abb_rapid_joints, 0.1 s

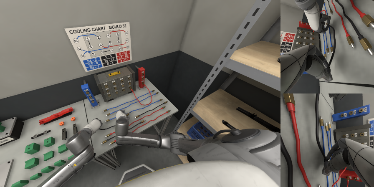R joints 18 11 -61 98 -30 -81 22, 540 -41 27, 35 -54 -76, 84 54 1, 0, tips 18 40 122, 19 62 124, 7 47 71, -11 45 63. L joints 8 42 -53 123 -13 -59 6, 512 195 60, 51 37 -77, -59 81 0, 0, tips 18 -40 123, 19 -62 124, 7 -48 69, -11 -46 61. Torso joints 873. Base. Camera 129 -23 712, 65 -22 -72, -32 -95 0
T_ROB_R: MoveAbsJ [17.6,11.4,-61.1,97.8,-30.4,-80.9,22.2], vmax, fine, tool0;
T_ROB_R: g_MoveTo 0.0;
T_ROB_R: Set_thumb [17.9,39.9,122.1];
T_ROB_R: Set_index [19.1,62.1,123.6];
T_ROB_R: Set_middle [7.3,46.9,71.1];
T_ROB_R: Set_ring [-10.7,44.7,62.8];
T_ROB_L: MoveAbsJ [7.8,41.7,-53.1,123.0,-13.2,-59.3,6.2], vmax, fine, tool0;
T_ROB_L: g_MoveTo 0.0;
T_ROB_L: Set_thumb [17.9,-40.0,122.6];
T_ROB_L: Set_index [18.8,-61.6,124.1];
T_ROB_L: Set_middle [7.0,-48.5,69.1];
T_ROB_L: Set_ring [-10.8,-45.9,61.1];
Set_torso [872.8];
Set_base [0.0,0.0,0.0];

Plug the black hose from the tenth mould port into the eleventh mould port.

T_ROB_R: MoveAbsJ [19.9,13.8,-60.5,101.2,-24.6,-80.1,15.6], vmax, fine, tool0;
T_ROB_R: Set_thumb [17.9,45.1,120.2];
T_ROB_R: Set_index [19.9,57.1,121.5];
T_ROB_R: Set_middle [7.3,47.9,69.1];
T_ROB_R: Set_ring [-10.7,44.9,61.8];
T_ROB_L: MoveAbsJ [9.9,40.5,-53.1,121.7,-11.8,-60.0,5.8], vmax, fine, tool0;
T_ROB_L: Set_thumb [17.9,-46.1,120.4];
T_ROB_L: Set_index [19.9,-55.3,120.9];
T_ROB_L: Set_middle [7.0,-48.5,69.3];
T_ROB_L: Set_ring [-10.8,-45.9,61.2];
Set_base [-0.1,0.0,0.0];
